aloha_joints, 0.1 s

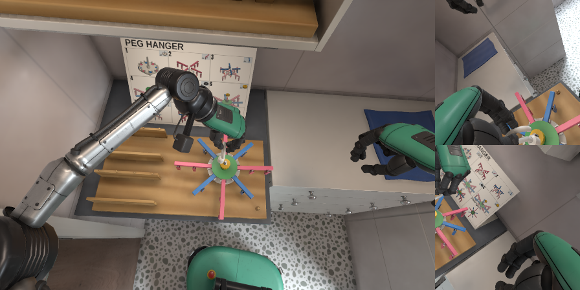R joints 107 49 -89 115 -97 68 -140, 449 -67 361, -1 0 -100, 86 50 0, 10, tips 15 34 124, 24 59 125, 7 59 125, -10 40 66, -21 39 59. L joints 90 59 -88 90 120 -71 -54, 473 209 251, -6 1 -100, -15 99 2, 4, tips 15 -38 124, 23 -56 125, 7 -57 125, -10 -43 56, -22 -42 51. Torso joints 398. Base. Camera 256 215 747, 40 2 -92, 18 -98 6
[1.569, 1.031, -1.542, 1.575, 2.096, -1.240, -0.940, 0.04, 0.015, -0.038, 0.124, 0.023, -0.056, 0.125, 0.007, -0.057, 0.125, -0.010, -0.043, 0.056, -0.022, -0.042, 0.051, 1.873, 0.852, -1.552, 2.013, -1.694, 1.195, -2.435, 0.10, 0.015, 0.034, 0.124, 0.024, 0.059, 0.125, 0.007, 0.059, 0.125, -0.010, 0.040, 0.066, -0.021, 0.039, 0.059, 0.398, 0.000, 0.000, 0.000]

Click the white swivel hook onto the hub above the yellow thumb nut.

[1.576, 0.987, -1.538, 1.567, 2.093, -1.230, -0.903, 0.00, 0.016, -0.047, 0.121, 0.022, -0.051, 0.124, 0.006, -0.052, 0.123, -0.010, -0.043, 0.056, -0.021, -0.041, 0.051, 1.874, 0.850, -1.552, 2.014, -1.695, 1.196, -2.432, 0.10, 0.015, 0.034, 0.124, 0.024, 0.059, 0.125, 0.007, 0.059, 0.125, -0.010, 0.040, 0.066, -0.021, 0.039, 0.060, 0.398, 0.000, 0.000, 0.000]
